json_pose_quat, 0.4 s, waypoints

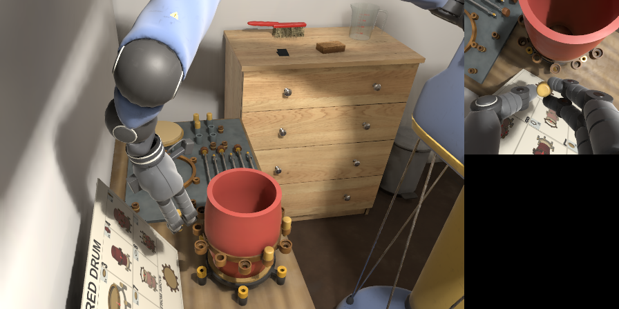R 791 3 231, -20 -17 -96, -43 90 -7, 10, tips 0 -17 177, 15 18 178, -15 13 177. Base. Camera 810 571 782, -19 -79 -58, -98 21 3
{"arm": {"position": [0.791, 0.003, 0.231], "rotation": [0.117, 0.216, -0.967, 0.063], "gripper": 0.010, "thumb": [0.000, -0.017, 0.177], "index": [0.015, 0.018, 0.178], "middle": [-0.015, 0.013, 0.177]}, "base": [0.000, 0.000, 0.000]}

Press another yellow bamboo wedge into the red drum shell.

{"arm": {"position": [0.738, 0.060, 0.214], "rotation": [0.113, 0.224, -0.966, 0.061], "gripper": 0.000, "thumb": [0.000, -0.009, 0.174], "index": [0.015, 0.007, 0.174], "middle": [-0.015, 0.011, 0.176]}, "base": [0.000, 0.000, -0.001]}
